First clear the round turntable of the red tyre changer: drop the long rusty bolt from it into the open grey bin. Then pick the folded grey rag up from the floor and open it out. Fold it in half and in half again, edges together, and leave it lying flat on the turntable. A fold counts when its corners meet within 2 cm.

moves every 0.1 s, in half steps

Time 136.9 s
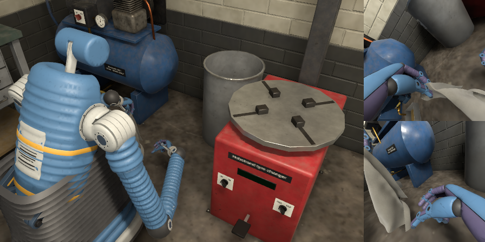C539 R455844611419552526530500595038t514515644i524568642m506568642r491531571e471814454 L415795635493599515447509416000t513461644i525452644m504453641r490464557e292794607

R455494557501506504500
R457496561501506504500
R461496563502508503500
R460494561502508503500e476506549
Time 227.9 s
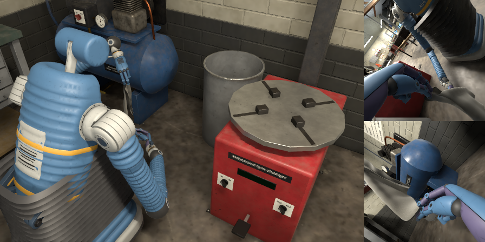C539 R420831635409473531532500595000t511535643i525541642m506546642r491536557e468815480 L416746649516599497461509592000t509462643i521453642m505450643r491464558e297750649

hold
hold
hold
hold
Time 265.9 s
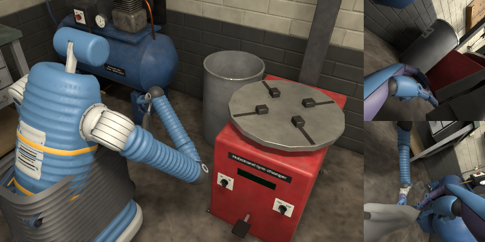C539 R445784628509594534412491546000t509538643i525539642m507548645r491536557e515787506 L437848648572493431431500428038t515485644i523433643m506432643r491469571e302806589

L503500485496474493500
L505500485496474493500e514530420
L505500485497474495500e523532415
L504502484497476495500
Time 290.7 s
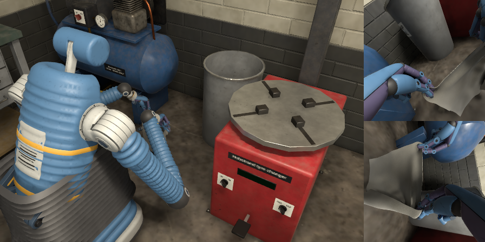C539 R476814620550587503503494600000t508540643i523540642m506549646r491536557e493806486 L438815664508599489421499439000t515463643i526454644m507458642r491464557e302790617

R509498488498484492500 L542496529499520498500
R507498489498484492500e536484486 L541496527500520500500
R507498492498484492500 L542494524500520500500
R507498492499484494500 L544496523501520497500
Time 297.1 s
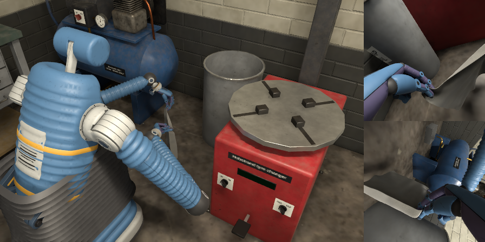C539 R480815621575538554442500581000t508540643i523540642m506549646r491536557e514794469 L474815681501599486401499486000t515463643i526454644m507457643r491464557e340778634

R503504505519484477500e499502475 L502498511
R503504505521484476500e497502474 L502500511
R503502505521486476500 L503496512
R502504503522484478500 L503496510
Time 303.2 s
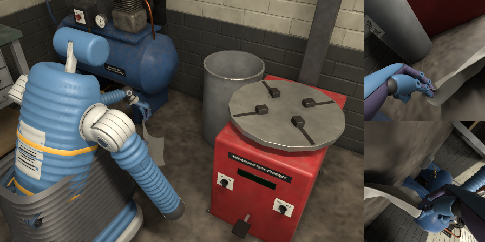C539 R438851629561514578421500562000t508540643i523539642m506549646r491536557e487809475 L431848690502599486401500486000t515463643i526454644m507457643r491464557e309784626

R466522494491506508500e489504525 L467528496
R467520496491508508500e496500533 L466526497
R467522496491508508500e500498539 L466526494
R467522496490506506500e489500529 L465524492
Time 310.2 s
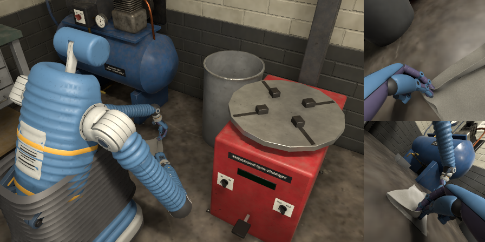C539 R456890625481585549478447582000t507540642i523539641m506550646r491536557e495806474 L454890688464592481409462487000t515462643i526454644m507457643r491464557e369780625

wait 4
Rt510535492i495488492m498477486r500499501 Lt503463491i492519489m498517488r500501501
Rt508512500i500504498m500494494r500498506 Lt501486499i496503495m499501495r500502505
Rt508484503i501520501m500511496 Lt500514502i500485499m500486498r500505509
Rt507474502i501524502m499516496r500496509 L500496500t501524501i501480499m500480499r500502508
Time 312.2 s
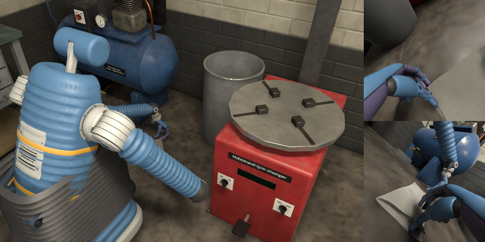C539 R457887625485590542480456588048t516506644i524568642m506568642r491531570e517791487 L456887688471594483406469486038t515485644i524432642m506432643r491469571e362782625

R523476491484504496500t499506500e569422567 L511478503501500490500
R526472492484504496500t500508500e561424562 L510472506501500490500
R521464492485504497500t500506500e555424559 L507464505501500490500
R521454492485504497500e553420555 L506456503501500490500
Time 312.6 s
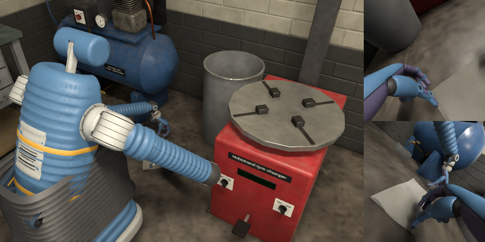C539 R462882623489594533482466592038t515515644i524568642m506568642r491531570e530775499 L458881689478596483404475486038t515485644i524432642m506432643r491469571e358783625

R515446494485504497500e548420555 L499452503501500490500
R510446494485504495500e539422556 L495452503501500490500
R499498498500500500500 L499510498499500503500
L502530496
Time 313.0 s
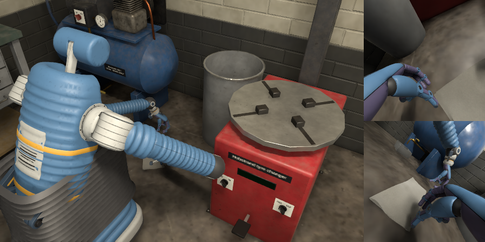C539 R463878622490595530483469594037t515516644i524568642m506568642r491531570e534770501 L458876690481597484403479486038t515485644i524432642m506432643r491469571e353784626

hold
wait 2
L500496500
R500496500
hold
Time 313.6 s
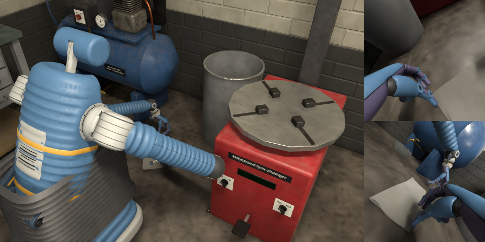C539 R463879622489595530483469594037t515516644i524568642m506568642r491531570e534770501 L459878690480597484404477486038t515485644i524432642m506432643r491469571e356783626

L499498498
hold
hold
Re488522479 L500496500
Re479540459
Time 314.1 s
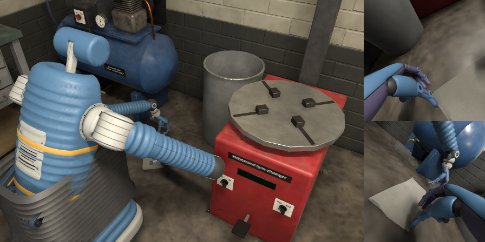C539 R463878622489595530483469594037t515516644i524568642m506568642r491531570e533771500 L459878690480597484404477486038t515485644i524432642m506432643r491469571e356783626

Re474548451
Re472546452
Re470544455
Re468544456
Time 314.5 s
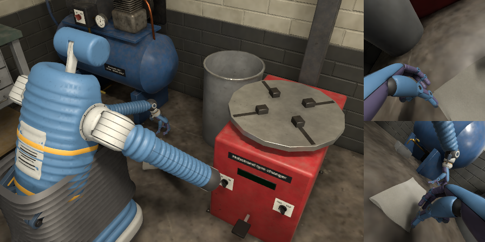C539 R463879622489595529483469594037t515516644i524568642m506568642r491531570e528780491 L459878690480597484404477486038t515485644i524432642m506432643r491469571e356783626

Re464542458
R499498498e463542459
Re460540463
Re458540464
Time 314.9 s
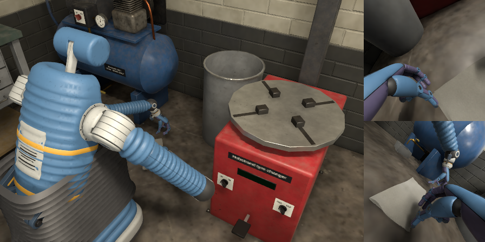C539 R463879621489595529483469594037t515516644i524568642m506568642r491531570e520788483 L459878690480597484404477486038t515485644i524432642m506432643r491469571e356783626

Re457540465
Re453540467
Re450540466
Re445540469
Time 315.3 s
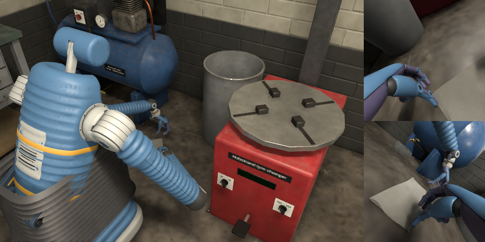C539 R463879622489595529483469594037t515516644i524568642m506568642r491531570e511796476 L459878690480597484404477486038t515485644i524432642m506432643r491469571e356783626

Re441540470
Re443536473
hold
Re484510496
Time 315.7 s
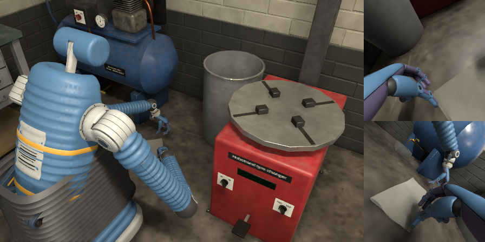C539 R463879621489595529483469594037t515516644i524568642m506568642r491531570e501802471 L459878690480597484404477486038t515485644i524432642m506432643r491469571e356783626

hold
hold
hold
L494494497502492499500t500502500i500499501m500498500
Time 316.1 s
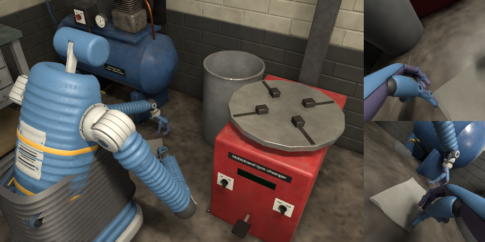C539 R463879622489595530483469594037t515516644i524568642m506568642r491531570e500803471 L459878690480597484404477486038t515485644i524432642m506432643r491469571e356783626

L486494496503484498500
L478494494503476498500i500499500
L475494493504470500500
L474494494506466499500
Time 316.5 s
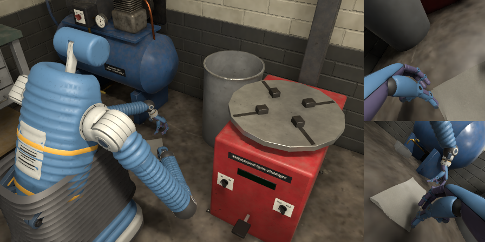C539 R463879622489595530483469594037t515516644i524568642m506568642r491531570e500803471 L455878689483597483407479471041t515487644i524431642m506430643r491469571e347787624

L472496495506466499500
L473496493505466497500
L473496493503466498500
L472496491504466500500
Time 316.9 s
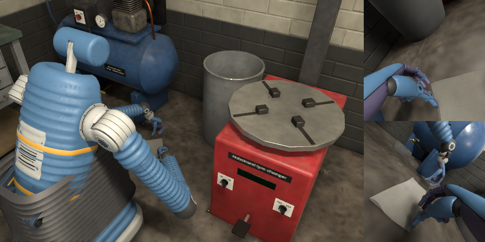C539 R463879621489595530483469594037t515516644i524568642m506568642r491531570e500803471 L449877688489598483417482448042t515487644i524431642m506430643r491469571e336792619

L473494490506468499500
L473494490506468499500
L473496493504466500500e473518474
L474498492504466500500
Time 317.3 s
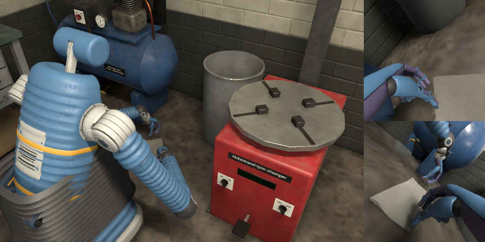C539 R463879622489595530483469594037t515516644i524568642m506568642r491531570e500803471 L444877687494599484432484429042t515487644i524431642m506430643r491469571e329796614

L473500490505468501500
L475504489505468501500
L478506490504466502500
L479508491504466502500
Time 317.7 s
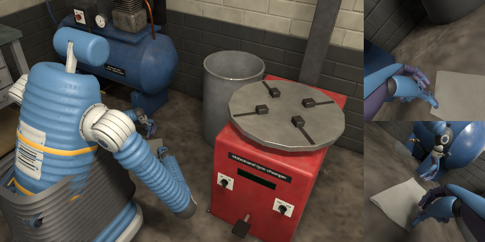C539 R463879621489595530483469594037t515516644i524568642m506568642r491531570e500803471 L439878685497599486451487414042t515487644i524431642m506430643r491469571e326801606

L479508491504466502500
L479508491504466502500
L480510489504466502500
L479508491504466502500
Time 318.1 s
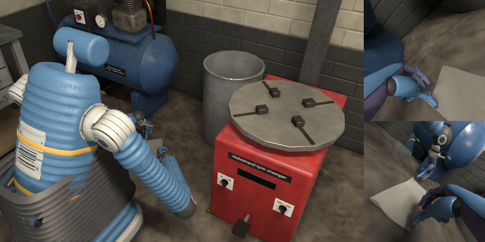C539 R463879622489595530483469594037t515516644i524568642m506568642r491531570e500803471 L434881684499599488474488404042t515487644i524431642m506430643r491469571e327805599

L478508490502468503500
L481508490502468503500e509512476
L480510489504468502500
L482510492504470502500
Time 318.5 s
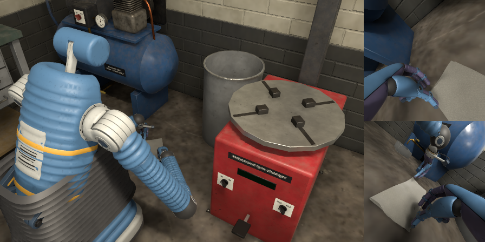C539 R463879621489595530483469594037t515516644i524568642m506568642r491531570e500803471 L429883682501599490498490401042t515487644i524431642m506430643r491469571e328808593

L485506495503474501500
L488504495501480502500
L491502496501486502500
hold
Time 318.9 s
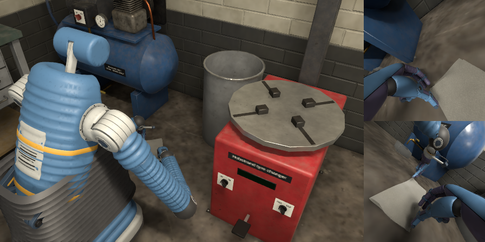C539 R463879622489595530483469594037t515516644i524568642m506568642r491531570e500803471 L427885681502600491513491401042t515487644i524431642m506430643r491469571e330810589

hold
L504508502
L507520505
L506524503
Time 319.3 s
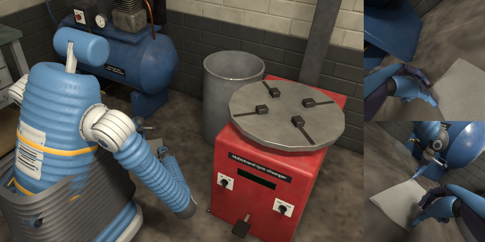C539 R463879621489595530483469594037t515516644i524568642m506568642r491531570e500803471 L428887681501600491514491401042t515487644i524431642m506430643r491469571e332810589

L503522501503500501500
L500518500
L499514498
L498510501
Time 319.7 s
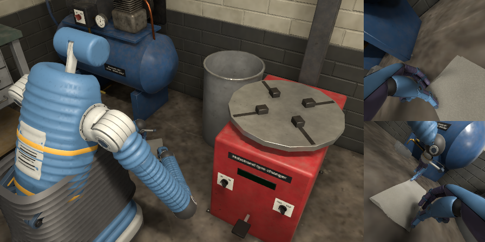C539 R463879622489595530483469594037t515516644i524568642m506568642r491531570e500803471 L428892681501600492514492401042t515487644i524431642m506430643r491469571e334810589

L498508501
L499508498
L499510498t500499500i500498501
Li500497501
Lt500498500m501497501
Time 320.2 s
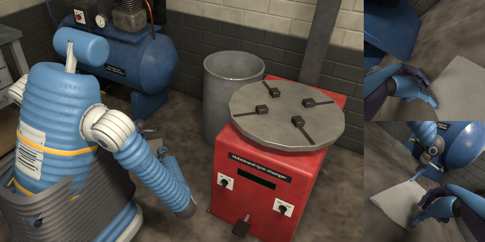C539 R463879621489595530483469594037t515516644i524568642m506568642r491531570e500803471 L428892682501600493514493401041t515488644i523433641m506432641r491469571e334810589

Li500496502
Lt500497500m501496501
Li501495502
L498510497497500499500t500496500i501500501m500502501
Lt500495500i501503501m500504501
Lt500495500
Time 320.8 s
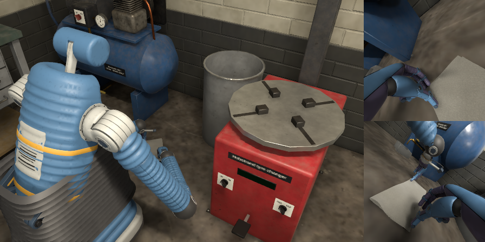C539 R463879621489595530483469594037t515516644i524568642m506568642r491531570e500803471 L428892682502600492514492401037t514485644i524434642m507433642r491469571e334810589

L500510496t500495500i500503501m500504500
L500510493496500500500t500495500i500504500m500505500
Lt500495500
L500510493496500500500t500495500m500505500
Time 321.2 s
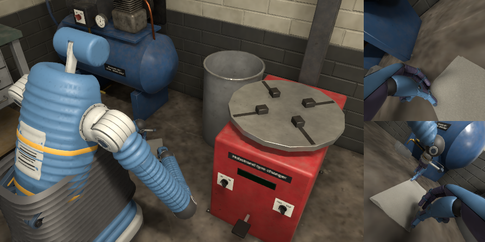C539 R463879621489595530483469594037t515516644i524568642m506568642r491531570e500803471 L428892682501600492514492401031t514482644i524435642m507437642r491469571e334810589

Lt500495500m500505500
Lt500495500m500505500
Lt501500500m500506500
L500510493m499506499
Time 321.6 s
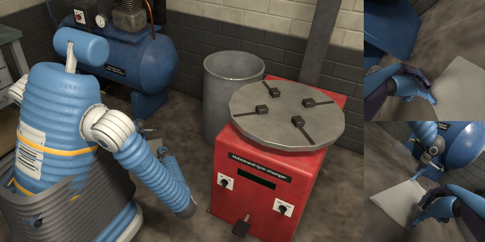C539 R463879621489595530483469594037t515516644i524568642m506568642r491531570e500803471 L428892682501600491514491401027t515481644i524435642m507442643r491469571e334810589

Li500499500m499506499
Lm500506499
L500508493m500506500
L499508494i500498501m500505500
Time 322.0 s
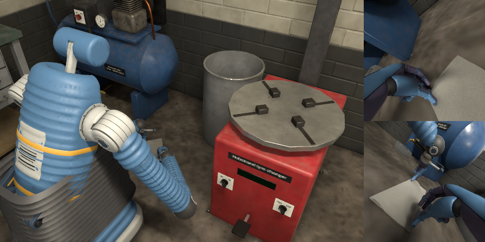C539 R463879621489595530483469594037t515516644i524568642m506568642r491531570e500803471 L428892682501600491514491401025t515481644i524433641m506448643r491469571e334810589

Lm500506500
L499508494497500499500t499500500m500506499
Lm500507499
Lm500507499
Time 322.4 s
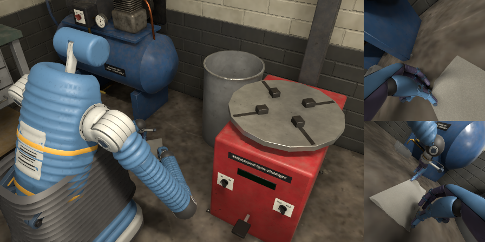C539 R463879621489595530483469594037t515516644i524568642m506568642r491531570e500803471 L428892682502600491514491401024t515482644i523433641m507453643r491469571e334810589

Lm500507499
Lt500484500i499505499m499507495r500500498
Lt501467499i499513497m498513491r500500496
Lt503453494i498519494m498519487
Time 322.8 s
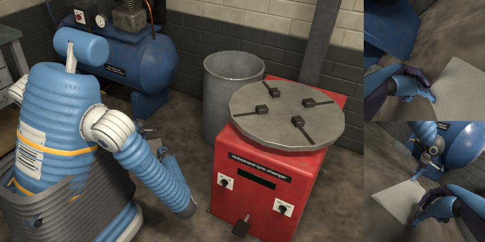C539 R463879621489595530483469594037t515516644i524568642m506568642r491531570e500803471 L428892682502600490514490401010t514474645i523441640m505458641r491469568e334810589

Lt503456493i498518494m499517489r500500496
Lt504458492m500519489r500499496
Lt503458492i499508498m499520489
Lr500499497
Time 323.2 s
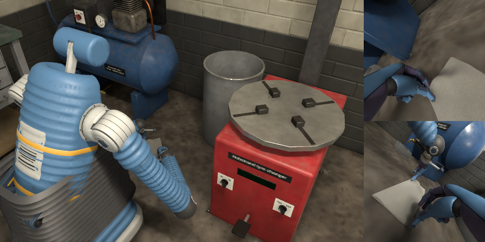C539 R463879622489595530483469594037t515516644i524568642m506568642r491531570e500803471 L428892682502599490514489402004t515472645i522449638m506457641r491468563e334810589

Lt503457492r500499497
Li499507497r500499497
Lr500499497
Lr500499497
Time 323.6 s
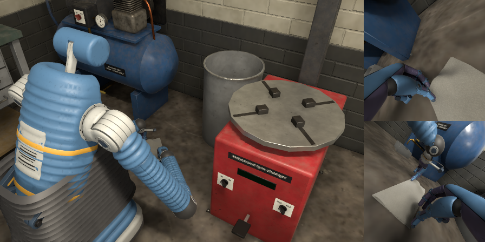C539 R463879622489595530483469594037t515516644i524568642m506568642r491531570e500803471 L428892682502599489514489402004t515472645i522449638m506457641r491466560e334810589

Lr500498498
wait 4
L498506497r500499499
hold
Lt503457491
L499506498
L499504498
Lt503456492i499508497
hold
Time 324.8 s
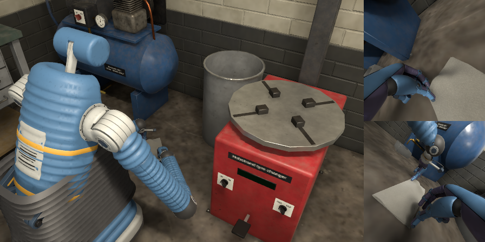C539 R463879622489595530483469594037t515516644i524568642m506568642r491531570e500803471 L428892681502599490514489402004t515472644i522449638m506457641r491464557e334810589

L497502499
Lt503456491
L497502499
hold
L497500499
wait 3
L499498498
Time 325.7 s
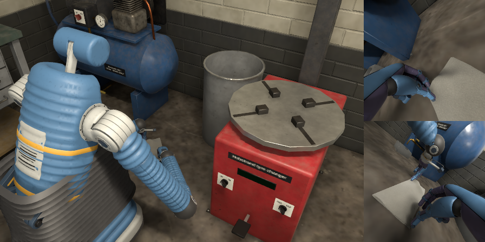C539 R463879622489595530483469594037t515516644i524568642m506568642r491531570e500803471 L428892681502599490514490402003t515471645i522449638m506457642r491464557e334810589

L499496498
L499492498e495496507
L500488500e495496507
L500484500
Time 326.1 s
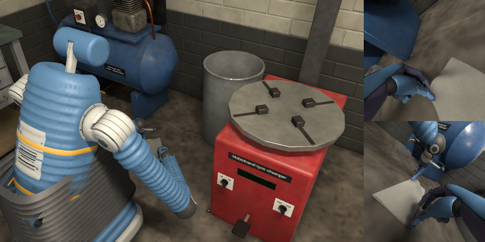C539 R463878622489595530483469594037t515516644i524568642m506568642r491531570e500803471 L428890681502599490514490402003t515470645i522449638m506456642r491464557e333809590

L499480498
L498476497
L498474497
L500478496
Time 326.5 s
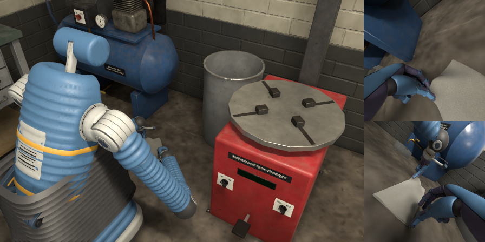C539 R463879622489595530483469594037t515516644i524568642m506568642r491531570e500803471 L427886681502599490514490402003t515470645i522449638m506456642r491464557e332810589

L502482496
L502488496
hold
hold
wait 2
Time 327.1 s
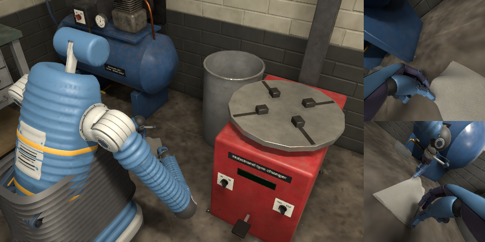C539 R463879622489595530483469594037t515516644i524568642m506568642r491531570e500803471 L428884680502599490514490402003t515470645i522449638m506456642r491464557e331810589

hold
L499498498
hold
hold
L500498500
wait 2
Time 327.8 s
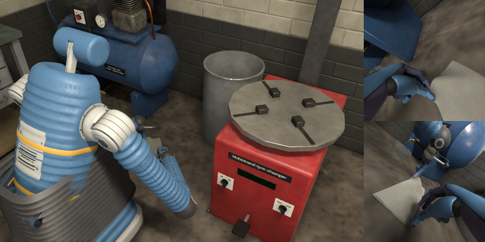C539 R463879622489595530483469594037t515516644i524568642m506568642r491531570e500803471 L428885680502599490514490402003t515470645i522449638m506456642r491464557e331810589

R500498500
R504500502497502502500
R510504506494504506500e494504510
R519508510489508509500e489506513
R523512512486510512500e487508517
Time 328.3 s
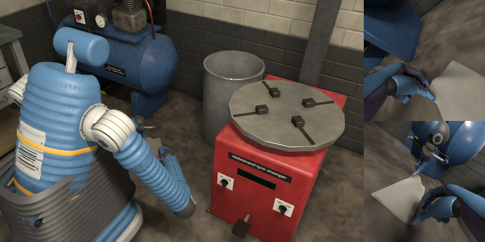C539 R465880622487596526487472595037t515516644i524568642m506568642r491531570e499803472 L428885680502599490514490402003t515470645i522449638m506456642r491464557e331810589

R528514516482512517500e484508525
R528516516478514522500e480508530
R526514517477514527500e477508532
R522510518475514533500e474510536
